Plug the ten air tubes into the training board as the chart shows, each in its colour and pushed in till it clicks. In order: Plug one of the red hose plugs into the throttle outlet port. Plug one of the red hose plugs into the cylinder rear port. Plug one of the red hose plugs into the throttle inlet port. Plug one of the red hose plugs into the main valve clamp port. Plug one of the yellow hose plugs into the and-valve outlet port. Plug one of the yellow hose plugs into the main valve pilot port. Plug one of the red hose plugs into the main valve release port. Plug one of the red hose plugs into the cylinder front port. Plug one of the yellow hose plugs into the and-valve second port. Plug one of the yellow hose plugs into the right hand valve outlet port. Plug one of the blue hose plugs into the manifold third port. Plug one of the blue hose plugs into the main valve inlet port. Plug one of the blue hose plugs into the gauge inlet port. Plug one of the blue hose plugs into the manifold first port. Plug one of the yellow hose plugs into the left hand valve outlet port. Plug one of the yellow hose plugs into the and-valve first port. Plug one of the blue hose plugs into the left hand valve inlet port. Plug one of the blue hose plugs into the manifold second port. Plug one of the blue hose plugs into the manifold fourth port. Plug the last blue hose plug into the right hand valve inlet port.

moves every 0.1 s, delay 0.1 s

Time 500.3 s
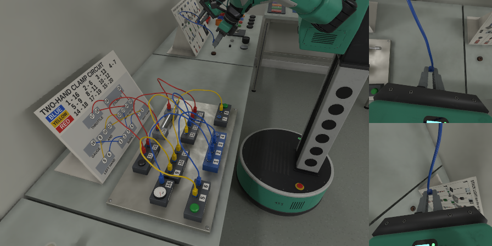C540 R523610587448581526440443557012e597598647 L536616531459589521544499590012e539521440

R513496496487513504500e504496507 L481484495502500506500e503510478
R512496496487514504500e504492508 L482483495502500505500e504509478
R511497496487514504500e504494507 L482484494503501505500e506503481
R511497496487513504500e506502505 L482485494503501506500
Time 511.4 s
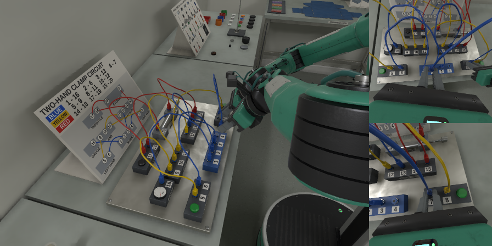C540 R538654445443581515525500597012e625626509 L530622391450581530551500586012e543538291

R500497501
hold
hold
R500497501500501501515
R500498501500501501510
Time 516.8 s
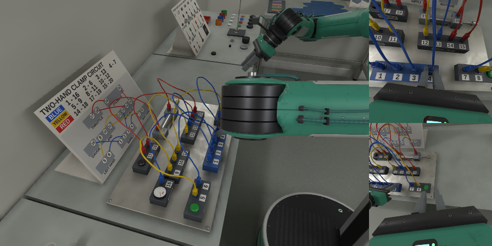C540 R560615472441580503505500600022e648602538 L532654420444580522537500593012e531561335

L500497499
L500496499
hold
hold
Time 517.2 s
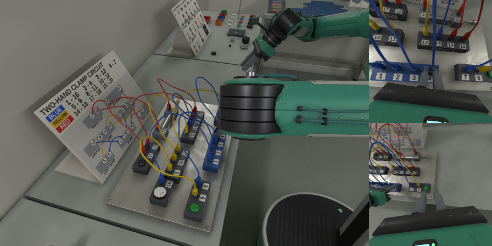C540 R560615472441580503505500600022e648602538 L532654420446581522537500593012e531561334

hold
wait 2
R502498498500499499504 L500497499500500501514
R502497497500499498512 L500498499500500501510
R502495496500500498500 L500499499
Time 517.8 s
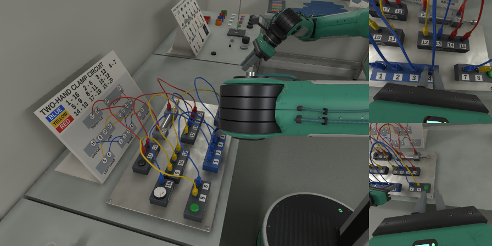C540 R560615472441581503504500600032e647601538 L532653420446581522537500593024e531560334

R503493495500500497508 L502500498
R503492495500500497500e492498499 L508495496e500497501
R503491496500500496507e489495499 L516488493e500492500
R503492496500500496500 L522477489500500499500e500485493
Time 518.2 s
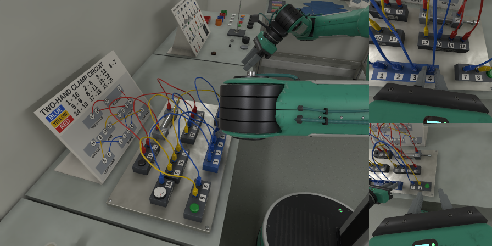C540 R561613470445583502504500600049e644600537 L534652419445581522537500593022e531559334

R504492496500500497508 L522468484499500497500e501477486
R504491496500500497500 L517462480498500495500e502470478
R504491496500500497508 L513461477497501493516e504468471
R503491496500500496500 L508461473497501493500e507467465
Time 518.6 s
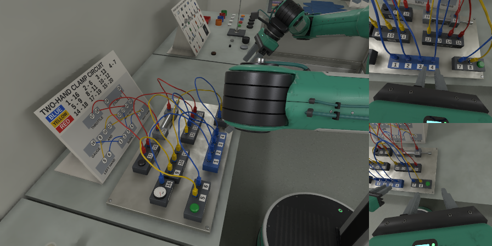C540 R562609469449586502504500600064e640598537 L542639412449584520538500593023e533548326

R503492496500500496508 L505462471497501493521
R503491496500500496500 L502463469497501493500
R504492496500500497508 L501463469497501494516
R504492496500500497500e492491500 L498466467497501495500e518477455
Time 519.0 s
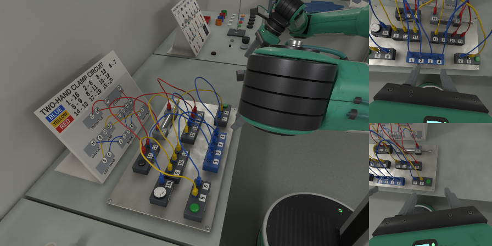C540 R563606468454589502504500600080e636596536 L543624400458589518539500592064e538536308

R504491496500500497507e492487501 L496468466497501495515e520481454
R504491496500500496500e492486501 L495469466498500495500e522486453
R504491496500500496508e492486501 L494469466498500495516e524491454
R504491496500500497500e493486501 L493470465498500495500e525495455
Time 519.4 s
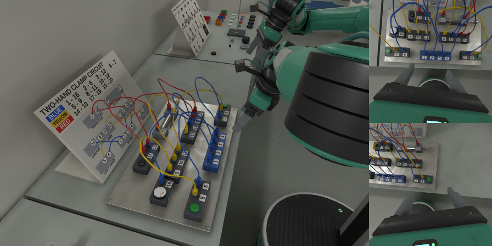C540 R564603467458591502504500600095e633591536 L542610387465592515540500591095e547530289

R504492497500500497504e494487501 L494471466498501496500e525498459
R503493497500500497500e495487501 L495476472498501497500
R502495498e496489502 L496483479498500498500
R502497499e498493501 L497491489
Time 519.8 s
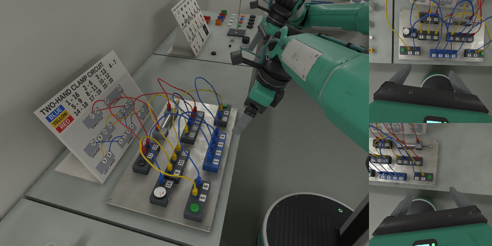C540 R565600465462592502504499600100e631585537 L539600374470594514542500591100e556529274

hold
L501498500500500500500
hold
hold
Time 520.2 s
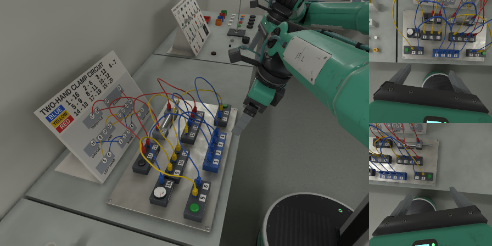C540 R566600465462593502504500600100e631585537 L538598372471595513541500591100e557530273

hold
hold
hold
hold
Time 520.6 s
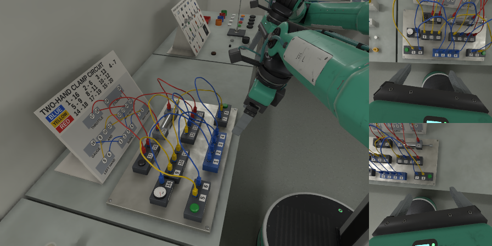C540 R566600465462592502504500600100e631585537 L538598372471595513541500591100e557530273

hold
hold
hold
hold
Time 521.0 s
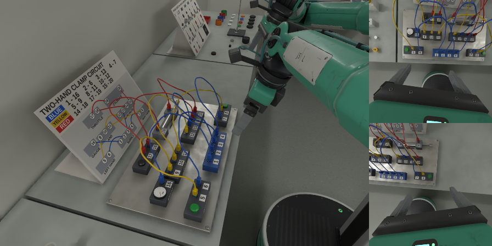C540 R566600465462592502504500600100e631585537 L538598372471595513541500591100e557530273

done
